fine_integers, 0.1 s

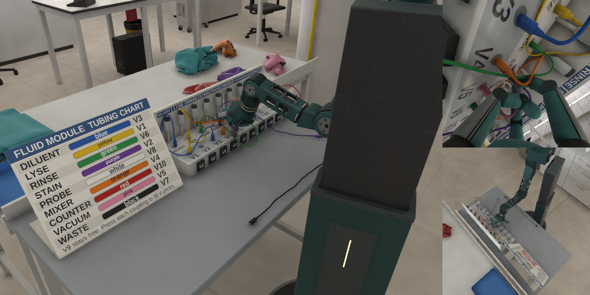R 193 531 976, 27 80 -54, 9 54 84, 15, tips 0 29 105, 8 5 150, -6 4 149. Base. Camera -898 16 1625, 76 36 -54, 43 -90 0
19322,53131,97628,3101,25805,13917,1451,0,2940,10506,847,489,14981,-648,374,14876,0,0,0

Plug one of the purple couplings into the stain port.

19305,53107,98171,3092,25809,13905,11,0,2948,10496,-94,-35,14405,450,-309,14113,1,0,-5
